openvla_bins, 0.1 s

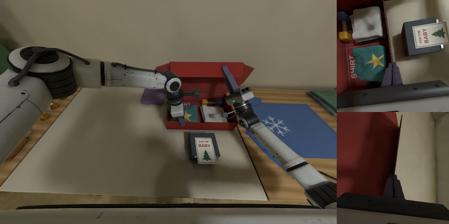R 258 -198 520, -39 -92 7, -2 -7 -100, 2. L 75 56 580, 26 62 74, -3 77 -64, 3. Base. Head 0 50. Camera 551, 0 -64 -77

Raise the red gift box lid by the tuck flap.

128 128 128 126 129 129 35 128 128 128 128 128 128 0 128 128 128 128 128
